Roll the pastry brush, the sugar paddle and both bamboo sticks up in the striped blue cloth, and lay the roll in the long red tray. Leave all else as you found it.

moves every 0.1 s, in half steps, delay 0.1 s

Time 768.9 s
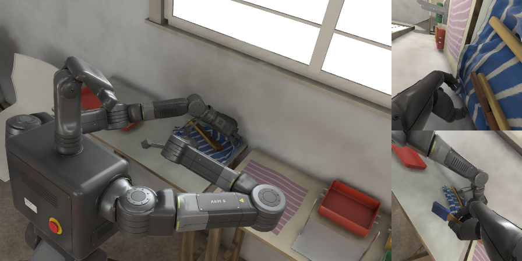C540 R502720470508598516522483596000t530549621i526560627m505547624r490543556l478542551e556682391 L550735525542577549425500566051t515487624i524421625m507421626r490459565l479461559e438699501

hold
L496494498
L493490496
L491488495e492492511
L489488494e491490513
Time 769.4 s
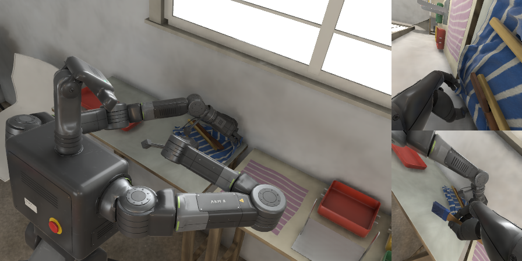C540 R502720470508598516522483596000t530549621i526560627m505547624r490543556l478542551e556682391 L550734524542577549425500566050t515486624i524421625m507421626r490460566l479461559e438699501

L492488494e493488510
L493488492
L492488494
L490488493
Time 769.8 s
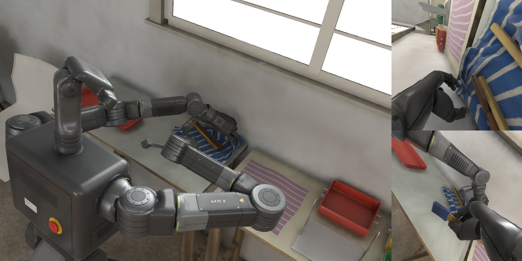C540 R502720470508598516522483596000t530549621i526560627m505547624r490543556l478542551e556681391 L549732523542576549425500566050t515486624i524421625m507421626r490460566l479461559e436697504

L490488493
L492488494
Ri492471486 L492488494
L492486494
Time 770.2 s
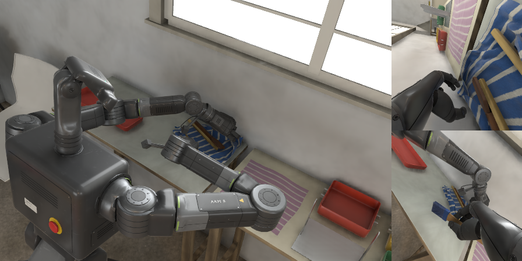C540 R502720470508598516522483596000t530549621i526560627m505547624r490543556l478542551e556682391 L548731522542576549425500566050t515486624i524421625m507421626r490460566l479461559e434697505

L490486493
Rt491529482i493470486 L492486494
L493486492
L495486493
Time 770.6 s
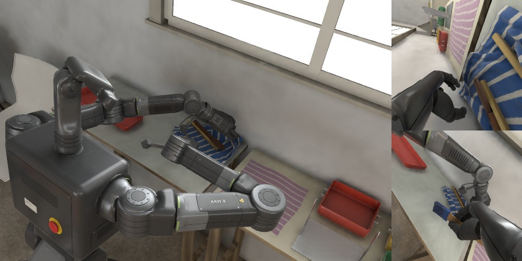C540 R502720470508598516522483596000t530549620i524560627m505546623r490543556l478542551e556682391 L547729521542576549425500566050t515486624i524421625m507421626r490460566l479461559e433696506

L492486494
L493488496
hold
hold
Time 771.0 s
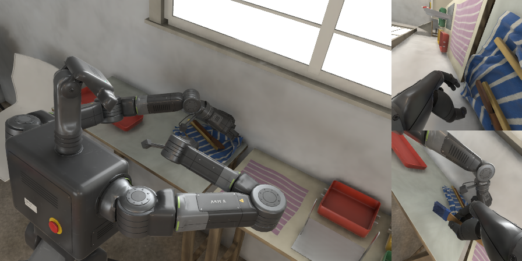C540 R502720470508598516522483596000t530549621i524560627m505546623r490543556l478542551e556682391 L546727520542576549424500566050t515486624i524421625m507421626r490460566l479461559e432696507

hold
L494496499t500496500i500505500m500505500
L487492500497500501500t500495500
L477488501496498503500t500499500i500501500m500501500
L470484505496498503500t501490499i499505499m499505498r500500499l500500499
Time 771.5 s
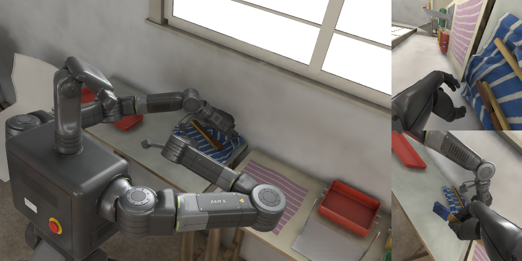C540 R502720470508598516522483596000t530549621i524560627m505546623r490543556l478542551e556682391 L545726520542577548425500566043t515483624i524425625m507425626r490460566l479461559e431695508

L460478506495498504500t500499500i500501500m500501500r499500500l500500501
L453474507494498506500t500494499i500504499m500504499l501500500
L449470507493498505500t500503501i500499501m500498501r500500501l500500501
L446472508493498505500i500499500
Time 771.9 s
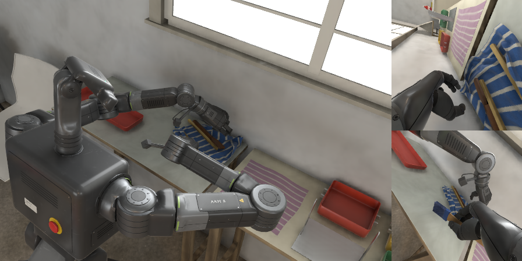C540 R502720470508598516522483596000t530549621i524560627m505546623r490543556l478542551e556682391 L538723521539579546424500564036t515478624i524427625m506427625r490460566l479461560e426695512

L443474508492498507500
L442476510492498507500t500501500i500499500
L444484511490496506500e459490521
L443490513490496506500
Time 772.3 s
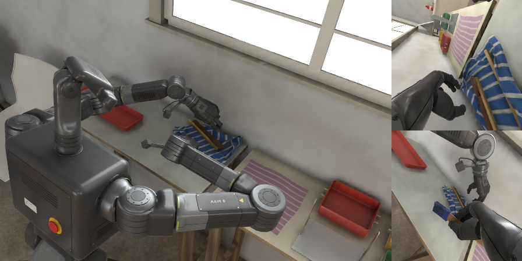C540 R502720470508598516522483596000t530549621i524560627m505546623r490543556l478542551e556682391 L527718522535583543423500563040t515481625i524426625m506425626r490460566l479461560e418693516

L443496513488496505500
L442500512487494502500
L441504514487494502500
L440506516486494504500
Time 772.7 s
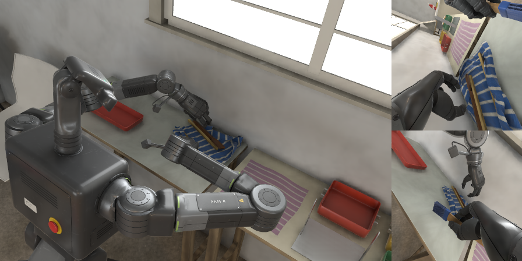C540 R502720470508598516522483596000t530549621i524560627m505546623r490543556l478542551e556682391 L516717524532587537421503561040t515481624i524426625m506425626r490460566l479461560e409693520

L441510516486494504500
L441510518487494502500
L441510516487496502500
L444506516489496503500
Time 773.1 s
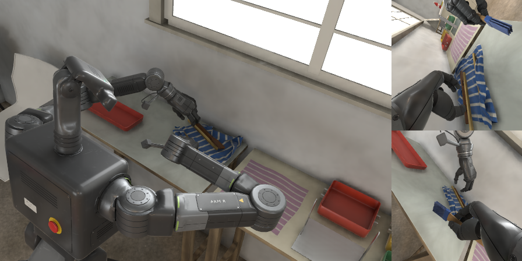C540 R502720470508598516522483596000t530549621i524560627m505546623r490543556l478542551e556682391 L505719527529591531418506557040t515481624i524426625m506425626r490460566l479461560e398696522

L453506511489496503500
L463504510492496502500
L476502507495498502500
L484502505497498501500
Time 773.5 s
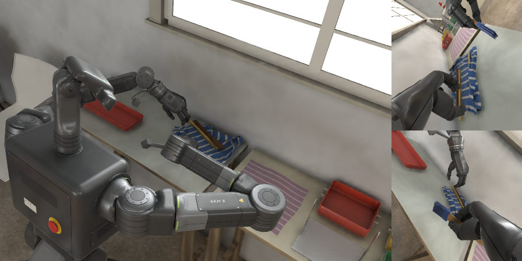C540 R502720470508598516522483596000t530549621i524560627m505546623r490543556l478542551e556682391 L495721530526593525416509554040t515481624i524426625m506425626r490460566l479461560e390698522

hold
hold
L498496499
hold
hold
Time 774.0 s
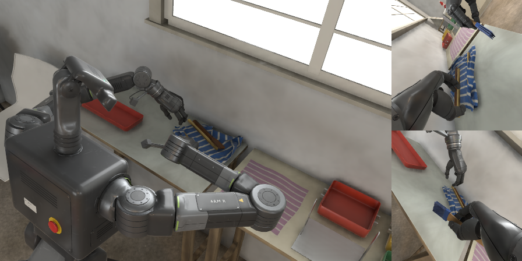C540 R502720471508598516522483596000t530549621i524560627m505546623r490543556l478542551e556681391 L493722530526594524416510553040t515481624i524426625m506425626r490460566l479461560e388698522

L499498502497498501500t500502500i500498500m500498500
L499500502497496501500
L500500500497492501500
L501500498498490499500
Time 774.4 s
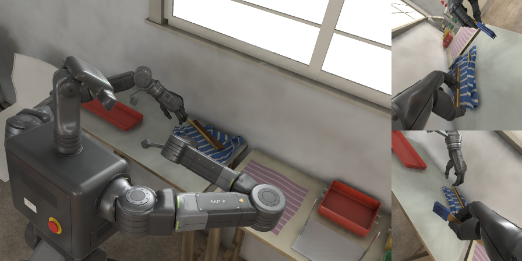C540 R502720471508598516522483596000t530549621i524560627m505546623r490543556l478542551e556681391 L493722531525594523415510552043t515482624i524424625m506424626r490460566l479461560e389698522

L500500500496486500500
L501502503495482502500
L501502503495480502500e497494501
L503502504496478500500
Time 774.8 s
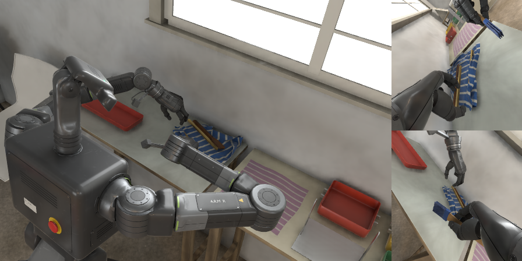C540 R502720471508598516522483596000t530549621i524560627m505546623r490543556l478542551e556681391 L494723531522595523410511542044t515482624i524424625m506423626r490460566l479461560e388698522

L501500503494478499500
L502504501493478501500
L501502503493478501500
L502502501495478502500
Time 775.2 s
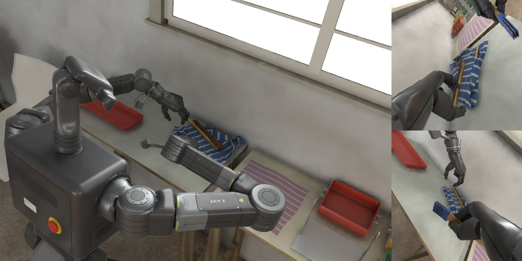C540 R502720470508598516522483596000t530549621i524560627m505546623r490543556l478542551e556681391 L494723532518596522405512528044t515482624i524424625m506423626r490460566l479461560e388698522

L502502501494478499500
L502504501494478499500
L501504503493478501500
L501502503495478502500
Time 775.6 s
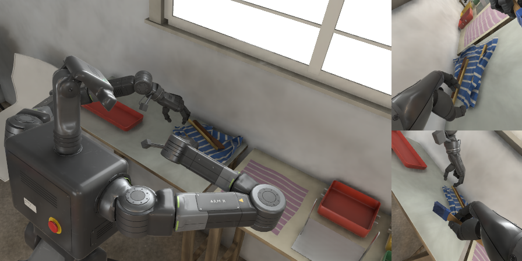C540 R502720470508598516522483596000t530549621i524560627m505546623r490543556l478542551e556681391 L494725532515597520402513512044t515482624i524424625m506423626r490460566l479461560e388698522

L501502503495478502500
L501502503495478502500
L501502503493480501500
L503502504493480501500
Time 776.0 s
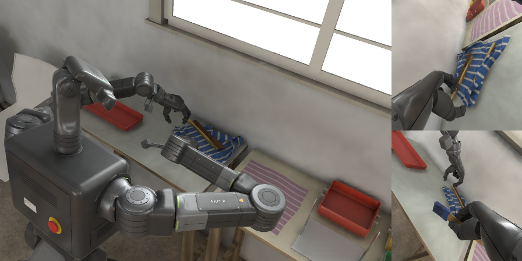C540 R502720470508598516522483596000t530549621i524560627m505546623r490543556l478542551e556681391 L495725533511598517401512497044t515482624i524424625m506423626r490460566l479461560e389699522

L502502505495478502500
L500504504495478502500
L501502503496478500500
L501504503494478499500
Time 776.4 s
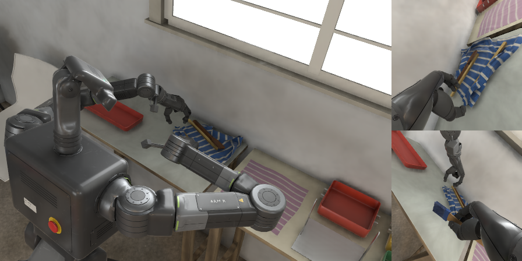C540 R502720470508598516522483596000t530549621i524560627m505546623r490543556l478542551e556681391 L495726534508599514402511482044t515482624i524424625m506423626r490460566l479461560e391699522

L501502503494478499500
L501502503493478501500
L501502503495478502500
L501502503495478502500e513496500
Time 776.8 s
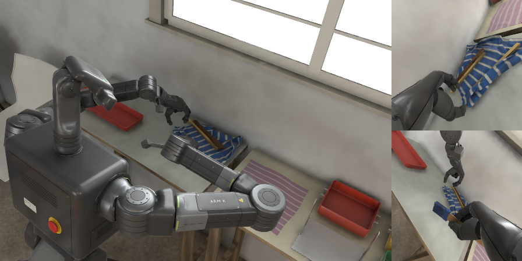C540 R502720471508598516522483596000t530549621i524560627m505546623r490543556l478542551e556681391 L496727535506599511406510467044t515482624i524424625m506423626r490460566l479461560e393700521

L500504504495478502500
L501504503493478501500
Rt491528483m500496498 L501502503493478501500
L501502503493478501500
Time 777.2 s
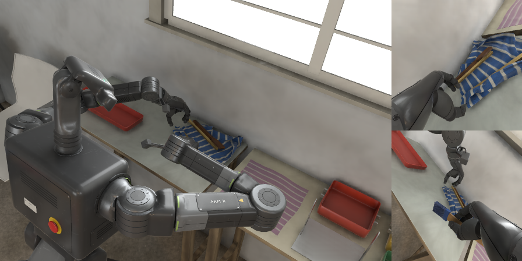C540 R502720470508598516522483596000t530549621i524560627m505546623r490543556l478542551e556681391 L496729536504600507412507452044t515482624i524424625m506423626r490460566l479461560e395700521

L501506503496480500500
L501512503496482500500
L503522504497488501500
L503530504
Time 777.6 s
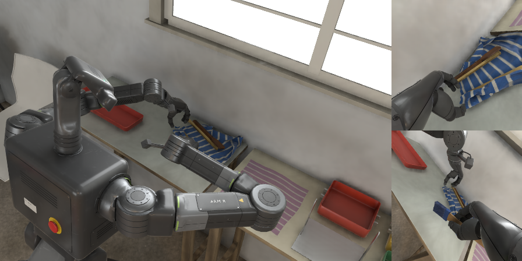C540 R502720470508598516522483596000t530549621i524559627m506546623r490543556l478542551e556681391 L496731536503600504420505441044t515482624i524424625m506423626r490460566l479461560e397701520

L501532503
L501526503
L499518502
L499512502
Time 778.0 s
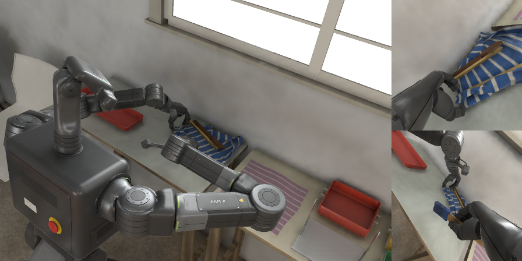C540 R502720470508598516522483596000t530549621i524559627m506546623r490543556l478542551e556681391 L497737537503600504420504440044t515482624i524424625m506423626r490460566l479461560e398704519

hold
hold
L498498499
hold
hold
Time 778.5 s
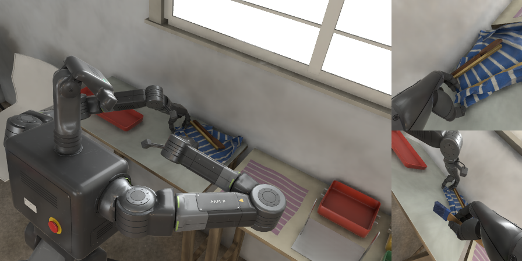C540 R502720470508598516522483596000t530549621i524559627m506546623r490543556l478542551e556681391 L497738537503600504420504440044t515482624i524424625m506423626r490460566l479461560e398705519

hold
hold
Lt500499500i500501500m500501500
Lt500494500i500505500m500506500
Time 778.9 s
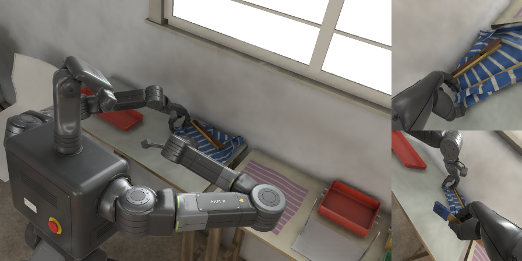C540 R502720470508598516522483596000t530549621i524559627m506546623r490543556l478542551e556681391 L497738537503600504420504440044t515482624i524424625m506423626r490460566l479461560e398705519

hold
Lt500495500i500505500m500506500
Lt500496500i500505500m500506500
Lt500496500i500505500m500506500
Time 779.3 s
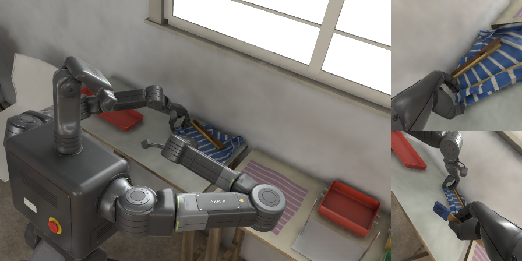C540 R502720470508598516522483596000t530549621i524559627m506546623r490543556l478542551e556681391 L497738537503600504420504440033t515477624i524429625m506430626r490460566l479461560e398705519

Lt500496500i500505500m500506500
Lt500495500i500505500m500506500
Lt500495500i500505500m500506500
Lt500495500i500505500m500506500
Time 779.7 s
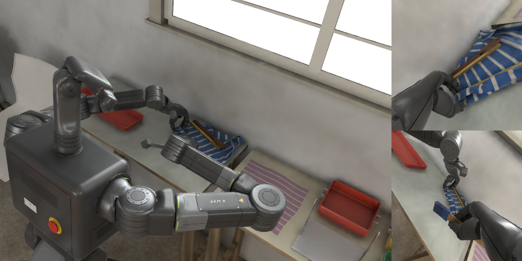C540 R502720470508598516522483596000t530549621i524559627m506546623r490543556l478542551e556681391 L497738537503600504420504440021t515472625i524435626m506437626r490460566l479461560e398705519

Lt500495500i500506500m500506500
Lt500495500i500506500m500506500
Lt500495500i500506500m500506500
Lt500495500i500506500m500506500
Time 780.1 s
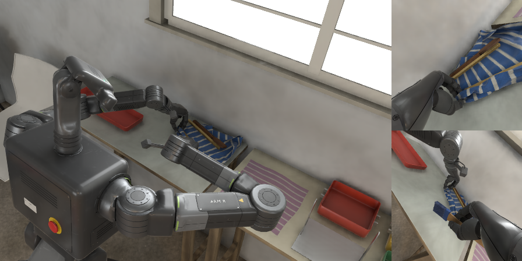C540 R502720470508598516522483596000t530549621i524559627m506546623r490543556l478542551e556681391 L497738537503600504420504440008t515466625i524442626m506445626r490460566l479461560e398705519

Lt500495500i500506500m500506500
L501498498t500494500i500506499m500505499
Lt500493499i500507498
Lt500492499i499505499
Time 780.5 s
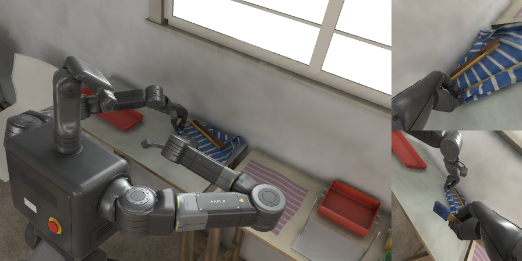C540 R502720470508598516522483596000t530549621i524559627m506546623r490543556l478542551e556681391 L497738537503600504420504440000t515463626i524448626m506450627r490460566l479461560e398705519

Lt500487496i498506498m499507497r500500499l500500499
Lt501480492i496509496m499511494r500500497l501500497
Lt502474489i496512495m498513492
Lr500500497l501499497
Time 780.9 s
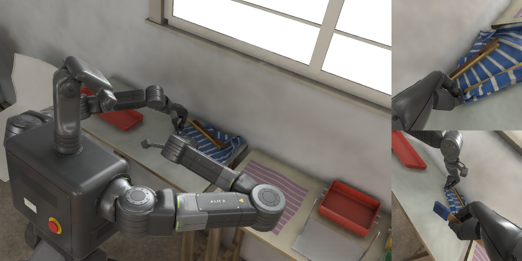C540 R502720470508598516522483596000t530549621i524559627m506546623r490543556l478542551e556681391 L497738537503600504420504440000t515463626i524451625m507451627r490460565l479461559e398705519

Lm497512494r500500497l501500497
L496496498r500500497l500500498
Ri493471486m499496497 L496492498i496508497r500500497l500500498
L495488497r500500497l500500498
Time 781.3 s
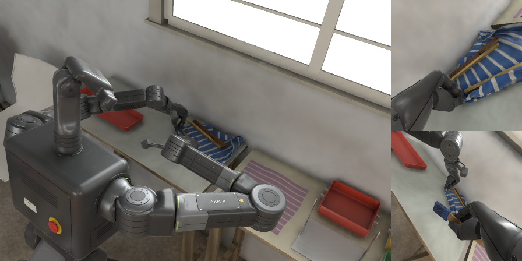C540 R502720470508598516522483596000t530549621i524559627m506546623r490543556l478542551e556681391 L497738537503600504420504440000t514462625i525453624m504454625r490460561l479461555e398705519

L495486497l500499498
Ri493472487m501499499 L493486496i496509496r500499498l500499498
L491486495r500499498
L489488494l500499499
